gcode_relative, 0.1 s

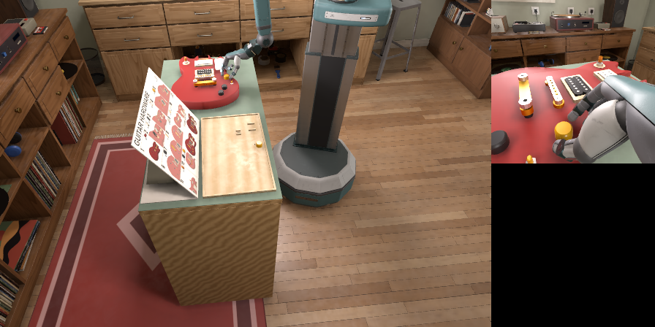R 269 -462 921, 60 -24 -77, -33 -94 3, 20, tips 15 23 124, 15 71 126, 6 45 71. Base. Camera 1562 -25 1728, -67 -19 -72, -25 97 -2

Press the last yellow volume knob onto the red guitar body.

G91 G1 X0.0 Y0.0 Z0.0 A0.0 B0.0 C0.0 S19.4
